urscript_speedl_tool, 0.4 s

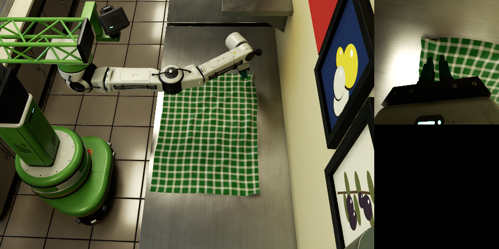R 207 1373 1165, 22 97 5, 26 -1 -97, 16. Camera 2339, -4 84 54, 100 5 0

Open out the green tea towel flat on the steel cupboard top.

speedl(in_tool([-0.026, -0.045, 0.098, 0.00, -0.01, -0.01]), a=5)
rq_move(219)
